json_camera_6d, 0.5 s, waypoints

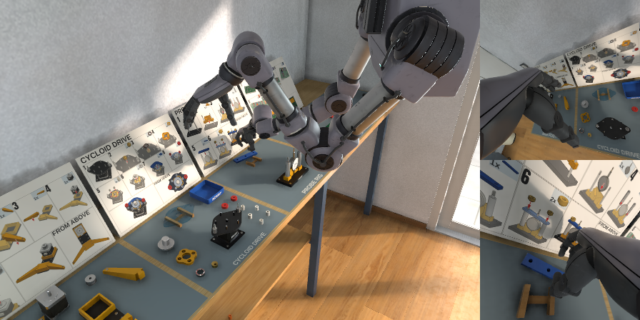R 27 -51 1737, 3 85 52, -56 -42 72, 19, tips 16 22 108, 23 70 109, 5 44 73, -11 40 65, -27 38 59. L -76 -103 1048, 3 85 52, 99 3 -10, 96, tips 15 12 123, 26 -105 124, 5 -106 125, -16 -106 122, -40 -102 103. Base. Camera 911, -3 -85 -52
{"right": {"position": [0.027, -0.051, 1.737], "rotation": [-0.831, 0.312, -0.460, -0.555, -0.417, 0.720], "gripper": 0.019, "thumb": [0.016, 0.022, 0.108], "index": [0.023, 0.070, 0.109], "middle": [0.005, 0.044, 0.073], "ring": [-0.011, 0.040, 0.065], "little": [-0.027, 0.038, 0.059]}, "left": {"position": [-0.076, -0.103, 1.048], "rotation": [0.102, -0.518, 0.849, 0.994, 0.029, -0.101], "gripper": 0.096, "thumb": [0.015, 0.012, 0.123], "index": [0.026, -0.105, 0.124], "middle": [0.005, -0.106, 0.125], "ring": [-0.016, -0.106, 0.122], "little": [-0.040, -0.102, 0.103]}, "base": [0.000, 0.000, 0.000]}

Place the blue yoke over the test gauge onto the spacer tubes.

{"right": {"position": [0.026, -0.040, 1.745], "rotation": [-0.833, 0.309, -0.459, -0.552, -0.427, 0.716], "gripper": 0.021, "thumb": [0.016, 0.022, 0.109], "index": [0.023, 0.071, 0.110], "middle": [0.005, 0.044, 0.074], "ring": [-0.011, 0.040, 0.065], "little": [-0.027, 0.038, 0.060]}, "left": {"position": [-0.076, -0.103, 1.048], "rotation": [0.102, -0.519, 0.849, 0.994, 0.028, -0.103], "gripper": 0.096, "thumb": [0.015, 0.012, 0.123], "index": [0.026, -0.105, 0.124], "middle": [0.005, -0.106, 0.125], "ring": [-0.016, -0.106, 0.122], "little": [-0.040, -0.102, 0.103]}, "base": [0.000, 0.000, 0.000]}
